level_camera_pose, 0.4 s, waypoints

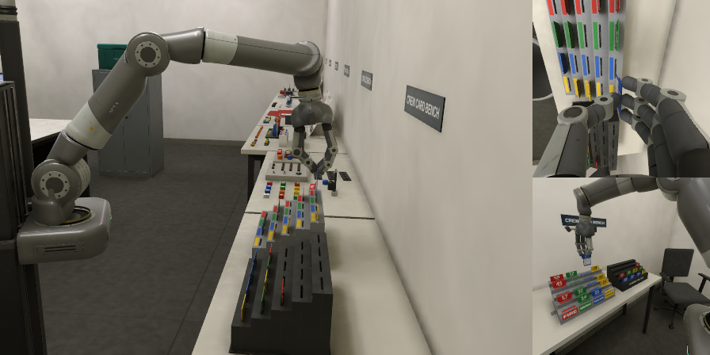R 148 300 1275, 16 99 -1, 98 -16 -8, 0, tips 0 -12 175, 30 9 177, 0 9 177, -30 9 177. Base. Camera 567, 1 26 97, 100 -2 0
R537575569516599499598484492000t500500500i500500500m500500500r500500500 B500500500

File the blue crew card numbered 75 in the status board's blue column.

R539585574517599499598483492000t500508497i500496498m500495498r500495498
